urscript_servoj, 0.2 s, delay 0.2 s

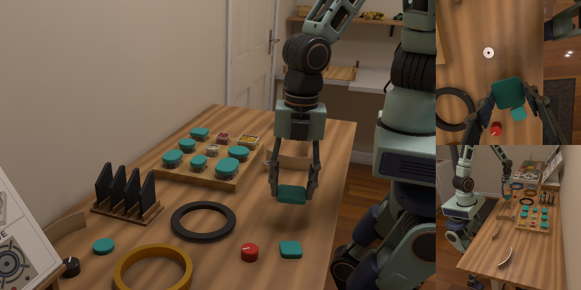R joints -66 18 -15 126 8 36 124, 257 303 89, 0 1 -100, -98 -19 -1, 59. Torso joints 406. Base. Camera 149 1008 496, 33 -85 -41, -93 -37 0
servoj([-1.1543, 0.3213, -0.2571, 2.2024, 0.1420, 0.6238, 2.1709])
rq_move(146)
set_torso([0.406])
set_base([0.000, 0.000, 0.0000])

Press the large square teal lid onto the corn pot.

servoj([-1.0195, 0.2589, -0.3131, 2.2471, 0.1291, 0.6510, 2.0269])
rq_move(164)
